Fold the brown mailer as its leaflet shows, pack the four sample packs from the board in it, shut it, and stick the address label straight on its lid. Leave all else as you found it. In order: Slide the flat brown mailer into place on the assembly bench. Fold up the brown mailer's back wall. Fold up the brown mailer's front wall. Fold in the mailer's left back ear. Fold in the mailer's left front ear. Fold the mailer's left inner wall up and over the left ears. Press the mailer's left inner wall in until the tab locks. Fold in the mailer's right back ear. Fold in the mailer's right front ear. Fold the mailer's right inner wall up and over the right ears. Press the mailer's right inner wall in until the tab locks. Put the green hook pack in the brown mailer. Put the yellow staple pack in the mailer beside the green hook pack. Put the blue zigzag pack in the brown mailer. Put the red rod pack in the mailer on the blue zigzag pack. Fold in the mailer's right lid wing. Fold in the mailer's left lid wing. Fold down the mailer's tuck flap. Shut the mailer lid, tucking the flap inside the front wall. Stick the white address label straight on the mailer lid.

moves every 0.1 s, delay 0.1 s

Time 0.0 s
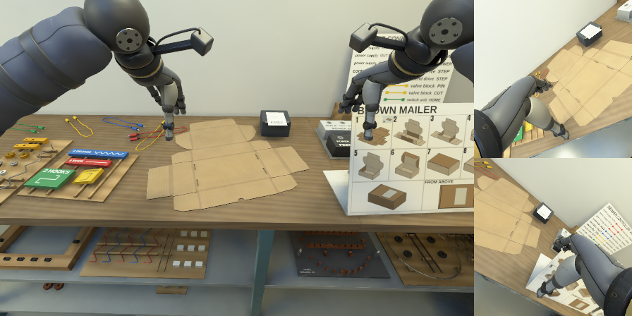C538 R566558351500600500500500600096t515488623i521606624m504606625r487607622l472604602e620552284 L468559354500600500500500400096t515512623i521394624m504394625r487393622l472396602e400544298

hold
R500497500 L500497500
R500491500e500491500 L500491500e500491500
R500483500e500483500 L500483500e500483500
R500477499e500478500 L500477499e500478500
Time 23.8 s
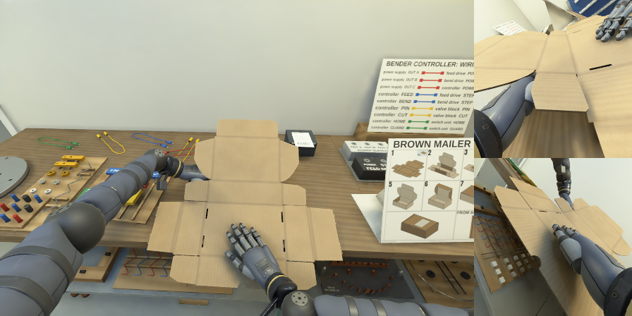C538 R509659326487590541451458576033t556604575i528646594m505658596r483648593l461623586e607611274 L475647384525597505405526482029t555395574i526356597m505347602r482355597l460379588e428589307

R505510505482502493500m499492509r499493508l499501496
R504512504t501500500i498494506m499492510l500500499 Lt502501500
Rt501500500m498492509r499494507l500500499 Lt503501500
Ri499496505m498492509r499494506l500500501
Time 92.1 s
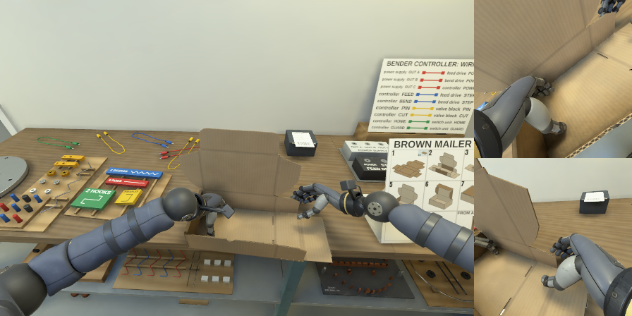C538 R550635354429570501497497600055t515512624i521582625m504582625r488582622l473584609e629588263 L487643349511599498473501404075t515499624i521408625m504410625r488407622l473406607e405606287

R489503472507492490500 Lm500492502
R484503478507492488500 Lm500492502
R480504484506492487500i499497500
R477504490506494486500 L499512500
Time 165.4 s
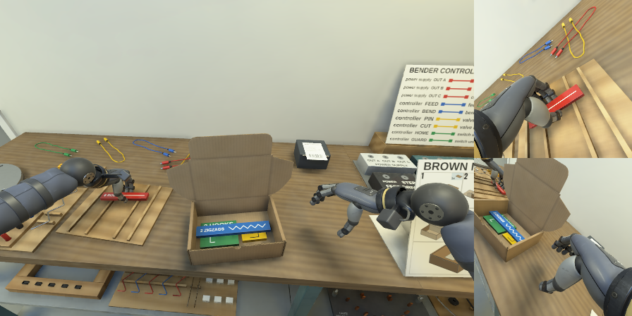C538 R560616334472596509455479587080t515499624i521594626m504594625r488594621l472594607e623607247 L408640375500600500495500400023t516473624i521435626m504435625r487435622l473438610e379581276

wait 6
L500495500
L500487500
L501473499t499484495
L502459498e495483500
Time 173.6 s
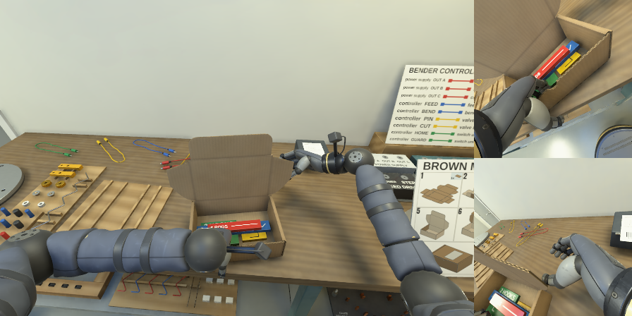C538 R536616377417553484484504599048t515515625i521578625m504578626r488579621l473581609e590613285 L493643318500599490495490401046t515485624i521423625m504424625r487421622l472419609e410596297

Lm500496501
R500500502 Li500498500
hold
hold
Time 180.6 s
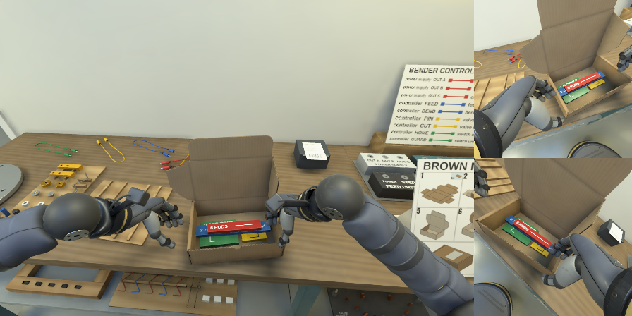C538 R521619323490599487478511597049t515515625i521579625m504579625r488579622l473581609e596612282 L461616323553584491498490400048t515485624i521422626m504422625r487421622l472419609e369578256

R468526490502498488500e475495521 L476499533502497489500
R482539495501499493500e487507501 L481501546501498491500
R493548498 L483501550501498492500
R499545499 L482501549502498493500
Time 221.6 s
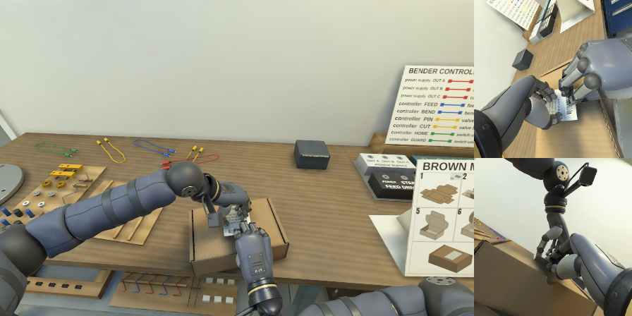C538 R503625327482553583490415552000t514540624i519550626m504551624r488549621l472548609e595613283 L500626339499600505412502452028t515476624i521433625m504432624r488430622l473428609e406592297

L499495501t501488498
R500496500500498500500 L500493501t500496499i500501499
R500494500500497500500 Lt499510503i500494501m500497501
R501496499500496501500 L500498499
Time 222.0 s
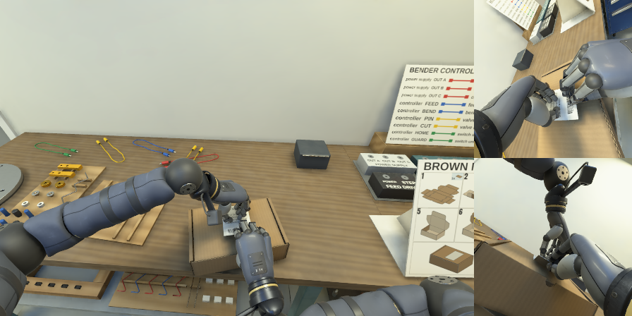C538 R502623327479553583488415551000t514540624i519551626m504551624r488546620l472548609e596612282 L500624339499600505412501452018t515467622i521436624m504433624r488430622l473428609e406591296

R501499499500496501500 Lm500498501
Rm500496498r500500499
hold
hold
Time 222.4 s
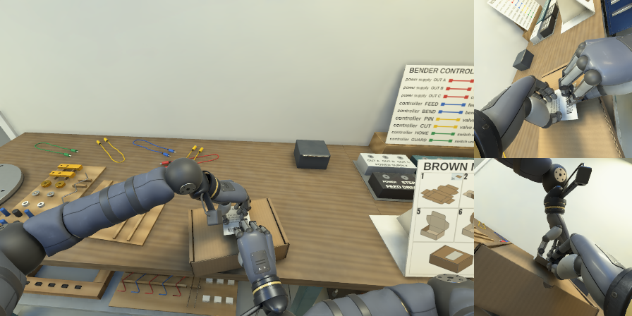C538 R502623326476552582487415551000t514541624i519551626m504551624r488546619l472548609e598611282 L500624339499600505412502452029t515475625i521431625m504431625r488430622l473428609e406591296

R501502498500499500500m500497498r500501500
R502503497499498500500 L501500500
R502502498
R501501499
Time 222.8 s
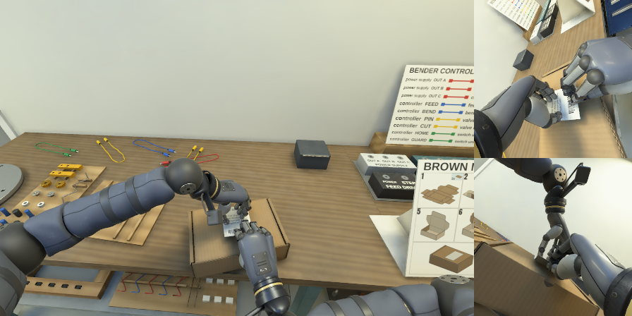C538 R503624326475553581486415551000t514541624i519551626m504551624r488548619l472548609e599610281 L500624339499600505412502452029t515475625i521431625m504431625r488430622l473428609e406591297

hold
hold
Rt502523490i500484493m501496498 L483499494
Rt504533483i499478489m501493497r500498499 L465499487500499500500
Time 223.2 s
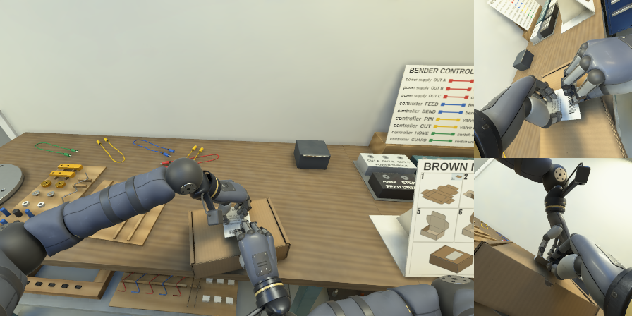C538 R503624326475553581486415551000t514541624i520551626m504551624r488548620l472548609e599610281 L497624338499600505412502452029t515475625i521431625m504431625r488430622l473428609e403590295

Rt504534481i499477488 L458499484
Ri498477489m501492496 L461499485500499500500
Ri497478489 L477504491500499500500
L494509497
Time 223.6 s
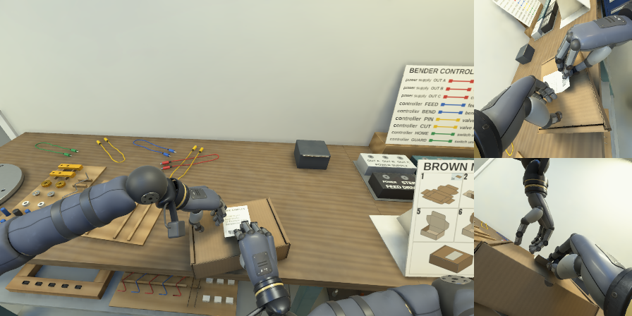C538 R503624326475553581486415551000t515542623i522551626m505551624r488548619l472548609e599610281 L482625332499600506413502450029t515475625i521431625m504431625r488430622l473428609e390589285

L501512500
R500499500 L501511501
R499496502 L499511500
R499493505t503533482i496478489m500491495 Lt501499500
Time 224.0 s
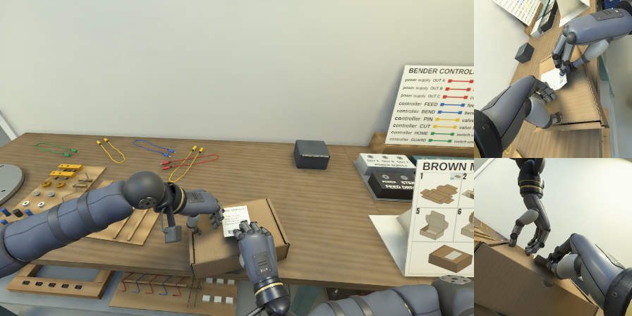C538 R503623326475553581486415551000t516542623i522551626m505551624r488547619l472548609e599610282 L482626333499600506413502450030t514476624i521431625m504431625r488430622l473428609e390590285

R499492507
R499492507500499499500
R499494503500497499500 Lt502499500
R500498500500496500500 L499509501i501499500
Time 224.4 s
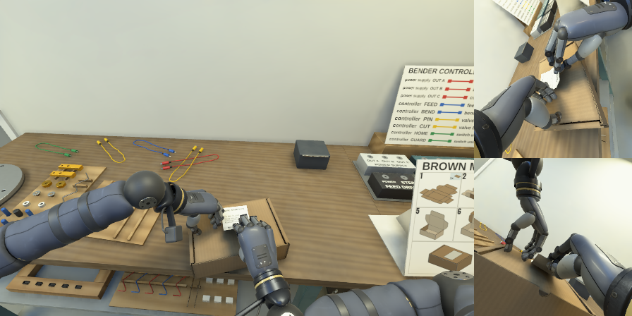C538 R503619328474553581485415551000t516542623i522552626m505551624r488546619l472548609e600608283 L482626333499600506413502450030t514476624i521431625m504431625r488430622l473428609e390590285

R500499498500495500500 L499500501
R500499496500495500500 L501492502t502499501
R500501496 L510487509500503500500
R501504496500498500500 L519488515500507500500t500501500
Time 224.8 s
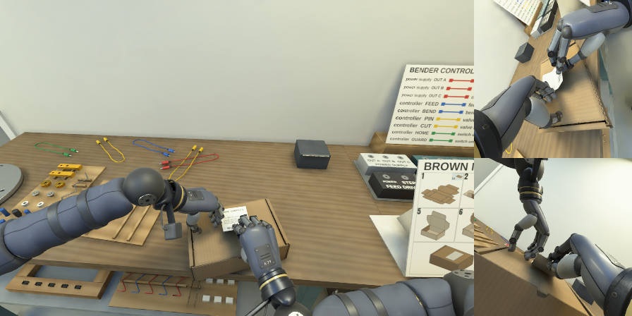C538 R503619326469553579482415550000t516542623i522552626m505551624r488546619l472548609e603607282 L484623334499600505412501452030t516475625i522431625m504431625r488430622l473428609e392589287

R502506497500499500500 L525492516500507500500t499500500i499500500
R502507499e500500500 L527496513500505500500
R501507499 L529499507501503500500
R500506498 L528501502
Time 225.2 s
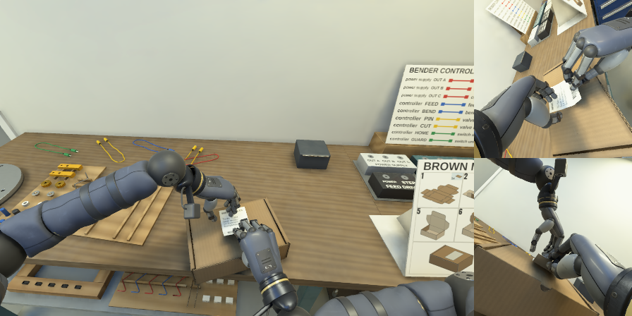C538 R503622325469553579482415550000t516542623i522552626m505551624r488546619l472548609e603607281 L495621339499600505409501459030t515475625i521430625m504431625r488430622l473428609e403589295

R500504498t503532483i496476488r500500501 L517501500
L505500499500500500500
Rr501498499 Le499496501
hold
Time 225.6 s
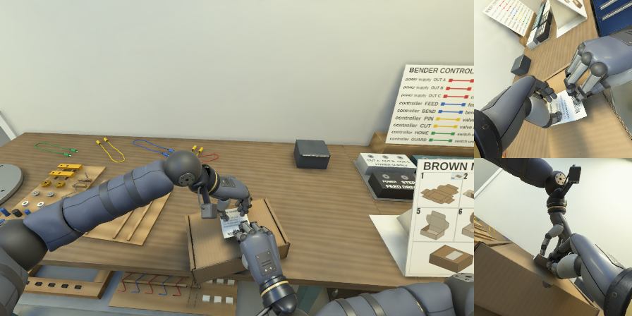C538 R503623325469553579482415550000t516542623i522552626m505551624r488547620l472548609e603607281 L500621339499600505409501459030t515475625i521430625m504431625r488430622l473428609e406589298

hold
L500501500
hold
L500503500
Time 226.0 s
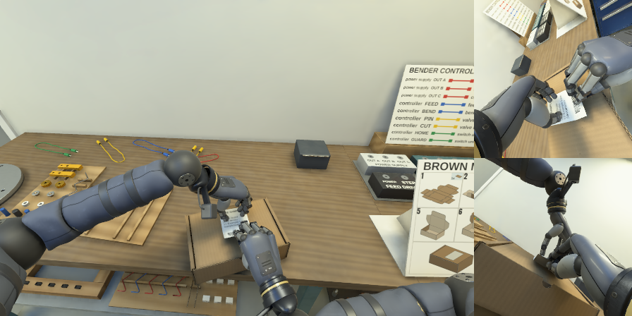C538 R503623325469553579482415550000t516542623i522552626m505551624r489547620l472548609e603607281 L500621339499600505409501459030t515475625i521430625m504431625r488430622l473428609e406588298

L500507500
L500511500
L500512500
L500511499
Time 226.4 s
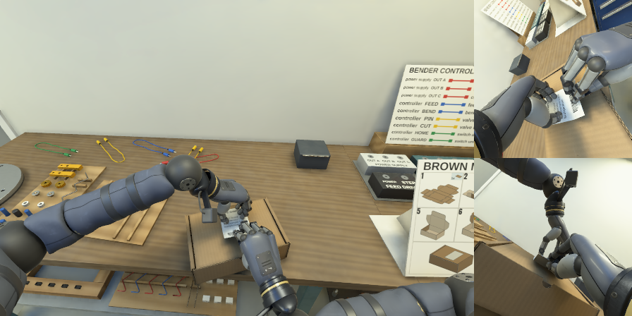C538 R503623325469553579482415550000t516542624i522552626m505551624r488548620l472548609e603607281 L500625339499600505409501459030t515476625i521430625m504431625r488430622l473428609e406590297

Rt502531483r500496498 L500513499
L500515499
Lt501500500
R500499500m500492496r501494497
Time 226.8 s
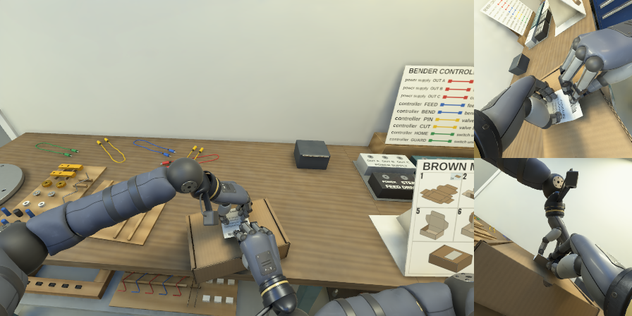C538 R503624325469553579482415550000t516542624i522552626m505551624r488548620l472548609e603607281 L500626339499600506409501459030t514476624i521431625m504431625r488430622l473428609e406591298

hold
hold
Rt501517493i498488495m500496498r501497498 Lt502499501
Rt501500500i500499500m501500500r501500500 Lt503499501i501500501
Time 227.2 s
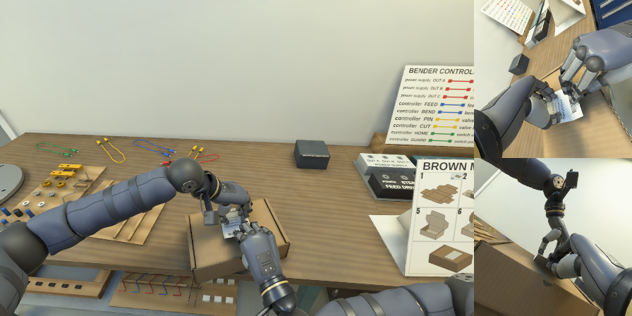C538 R503624325469553579481415550000t516542624i522552626m504551624r487548620l472548609e603607281 L500626339499600506409501459030t514476624i521431625m504431625r488430622l473428609e406591297

Rt500499500i500501500m500502500r500502500l500502500
R500498500t500498500i501504501m500503500r500502500l500503500
Rt500498499i501507501m500504500r499504500l499504500
Rt500494499i500512500m500508500r500508500l500512500 Lt503498500i500499500
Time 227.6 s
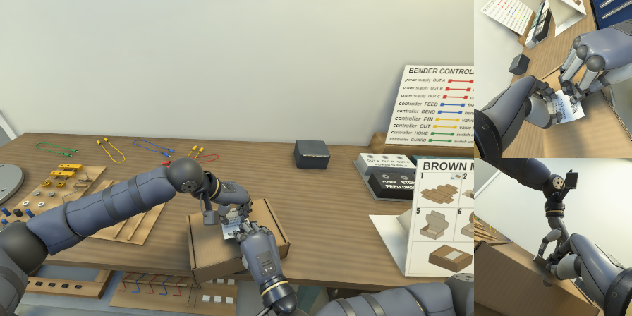C538 R503623325469553579482415550002t515537625i522553626m505554624r488551620l472551609e603607281 L500625340499600506409501459030t514476624i521431626m504431625r488430622l473428609e406591297

Rt500490499i500514500m500510500r500509500l500515500
Rt500490500i499509499m500508501r500510501
Rt499492500i499504499r500508501 L499514500
Rr500505501l500502500
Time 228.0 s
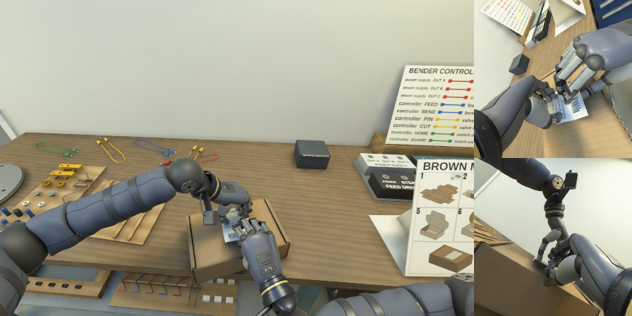C538 R503623325469553579482415549021t516528624i521565626m505564625r487563621l472566609e603607281 L500626340499600506409501460030t515476624i521431625m504431625r488430622l473428609e406591297

Rm499501500
R501500501
hold
Lt503498501
R501500500
R502500497t499497501
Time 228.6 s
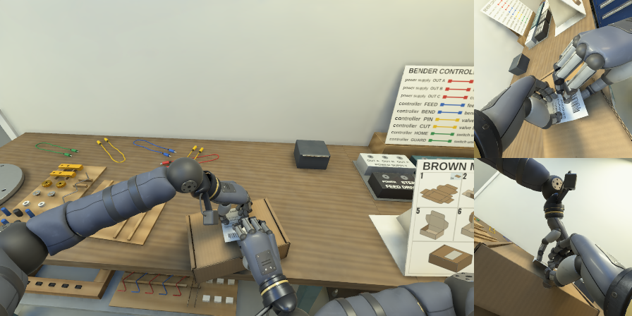C538 R503623325469553579482415549023t515527624i521565625m504564625r487565621l473566609e603607282 L500626340499600506409501460030t515476624i521431626m504431625r488430622l473428609e406591298

R502501495 Li499500500
R502500493 Lt503498500
R503500492
R503500490t499497500
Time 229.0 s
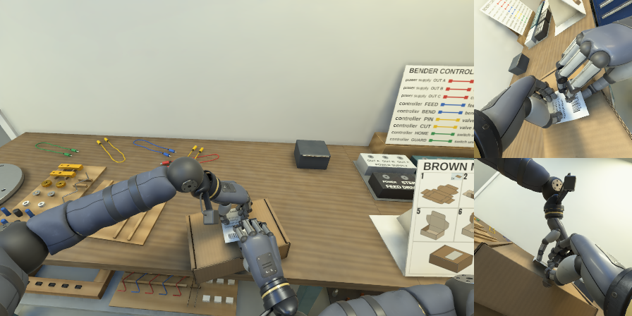C538 R504623323469553579482415549023t515527625i521565625m504564625r487565621l473566609e604608280 L500625339499600505409501460030t516475625i521431625m504431625r488430622l473428609e407591297

R503499492
Rt500499500
R500501503t501502500
Rt501504500 Li501500500
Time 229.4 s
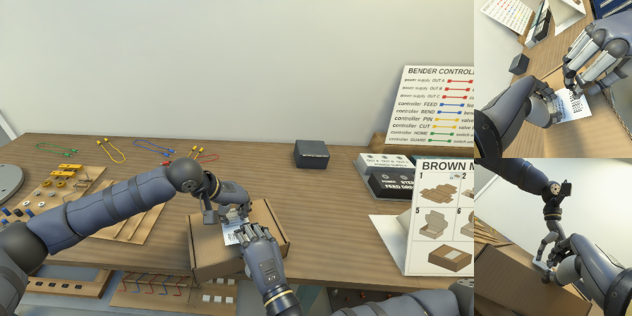C538 R504622321469553579482415550025t514525624i521565625m504564625r487565621l473566609e604608280 L500626340499600506409501459030t515475624i520431625m504431625r488430622l473428609e406591298

Rt501504500
Lt502499500
hold
R500501504
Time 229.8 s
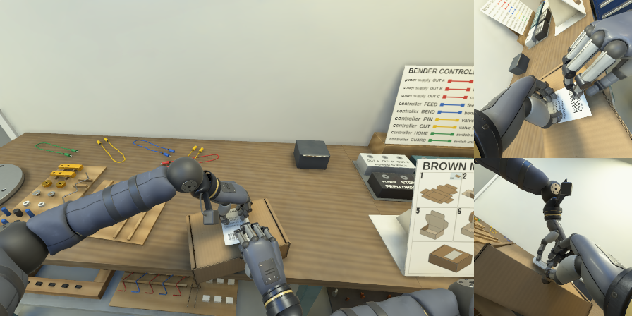C538 R504622321469553579482415550021t515529624i521565625m504564625r487565621l473566609e604608280 L500626340499600506409501459030t515476624i521431625m504431625r488430622l473428609e406591298

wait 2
R501501502 Li501499500
hold
R501500502t500496500i500503500m500504500r500504500l500504500
R503494501t500488500i500512500m500512500r500511500l500512500
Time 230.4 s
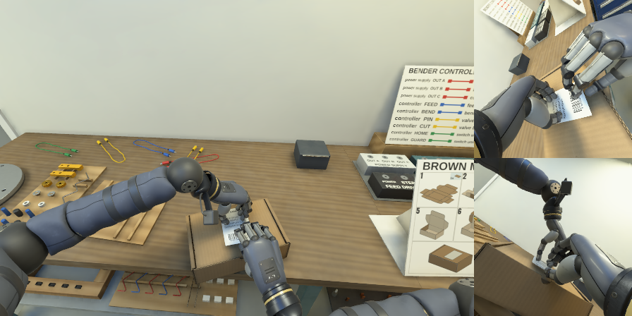C538 R504622321469553579482415550022t515529624i521565625m504565625r487566621l473567609e604608280 L500626340499600506409501459030t515475624i522431625m504431625r488430622l473428609e406591298

R507487502499500500500t500481500i500519500m500517500r500518500l500517500e507490503 L500513499
R517483510494497498500m500515500r500516500e522473502 L500505499
R526482518489494496500l501506500e536457497 L499496500t502499501i499500500
R531482521486494495500l500504500e539449492 L498494505500496499500
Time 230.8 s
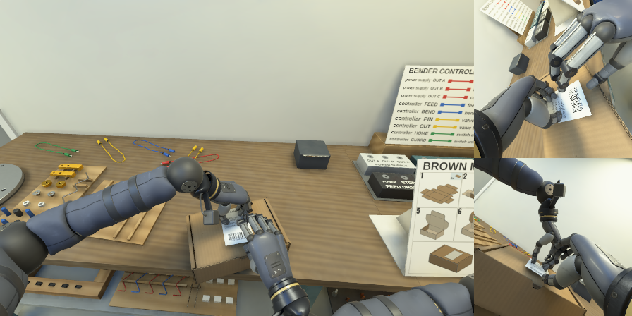C538 R510616323468558574478419554056t515511625i521583626m504582625r487583622l473584609e614597279 L500625339498600505409500459029t516474624i522430625m504431625r488430622l473428609e406590297

R531482519485494495500e536448487 L496495511501491499500t499501500
R528485517485495495500e529453485 L493498513501489499500
R526489518485496495500e522459485 L493500513501490499500
R525494519485497495500e516462488 L496508509500493500500
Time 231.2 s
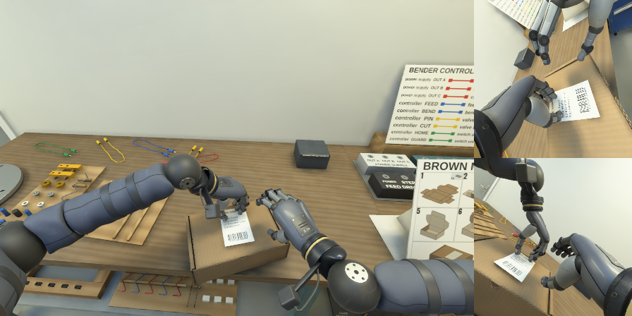C538 R522610331467576556467435568060t515509624i521584625m504584625r487585621l473587610e627576273 L498624344499600505415502448030t516475625i521430625m504431625r488430622l473428609e405590297

R525497519484497495500 L499514504t499500500
R527498518485495495500 L500504501
R529499517486493495500 L500496498
R528501515488492496500 L504491487
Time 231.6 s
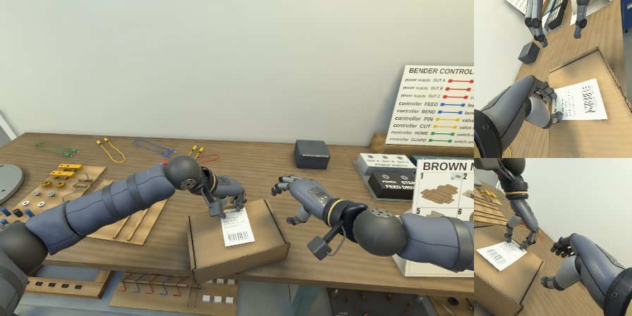C538 R534609338471589536458455578060t515509624i521584625m504584625r487585621l473587610e631562268 L497625346498600505417501444030t515475624i521430625m504431625r488430622l473428609e406591297

R525501512491490497500 L507489474
R522500508493490497500e498469498 L507492471
R519499507494492498500e497470501 L506497478
R516500507495493498500e497480501 L504502486
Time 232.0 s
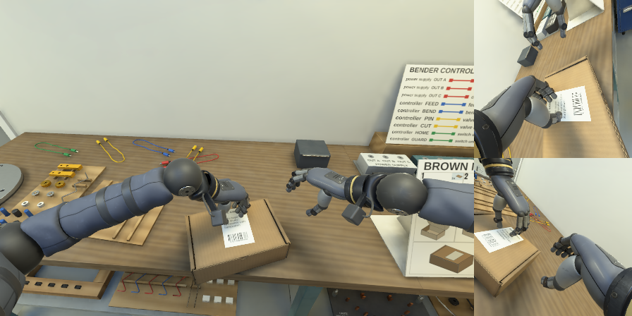C538 R546609343471594518444468576060t515509624i521584625m504584625r487585621l473587610e632550266 L500621335499600506417502444030t515475625i521430625m504431625r488430622l473428609e405591297

R515502507496494498500e499493500 L503504489
R513501506497494498500e501503499 L504504486
L506503480
L506506479
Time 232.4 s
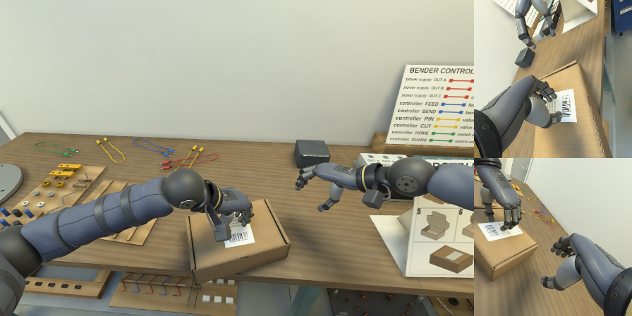C538 R551610345472595512438472573060t515509624i521584625m504584625r487585621l473587610e632549265 L501623329498600505417502444030t515475625i521430625m504431625r488430622l473428609e405593295

L503509488
R499500500 L501511496
L500510500
L500505500
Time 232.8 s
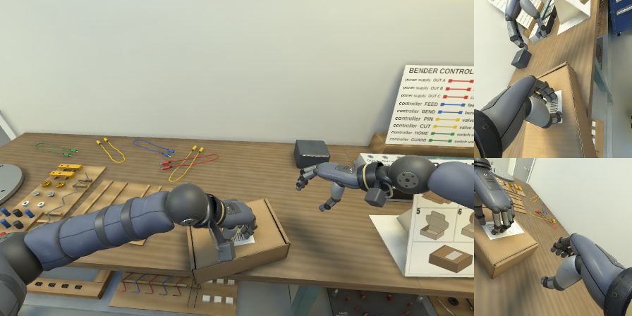C538 R551610345472595512437472573060t515509624i521584625m504584625r487585621l473587610e632549265 L503626324499600506417502444030t515476624i521430625m504431625r488430622l473428609e406595294

L500496500
L500490501
L500491501
hold
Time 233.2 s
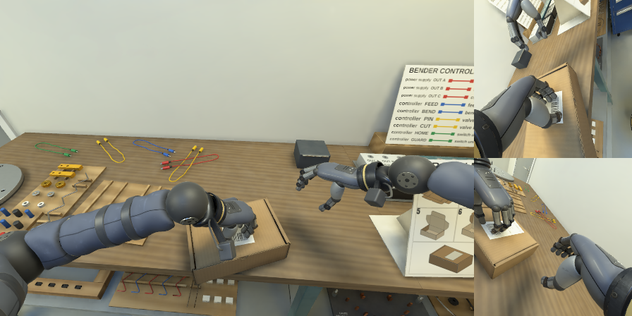C538 R551610345472595512437472573060t515509624i521584625m504584625r487585621l473587610e631549265 L503624324498600505417501444030t515475624i521430625m504431625r488430622l473428609e406594295

hold
hold
hold
hold
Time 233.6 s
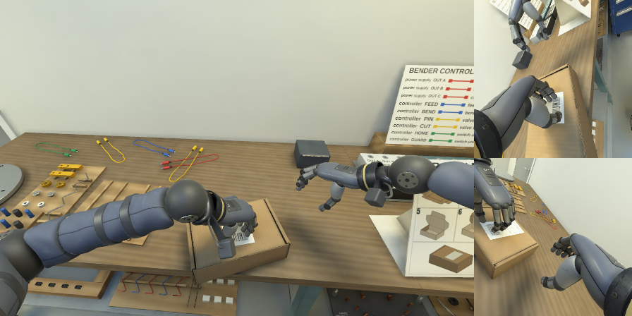C538 R551610345472595512437472573060t515509624i521584625m504584625r487585621l473587610e632549265 L503623324499600505417502444030t515475624i521430625m504431625r488430622l473428609e406594295

R500500498
hold
hold
hold
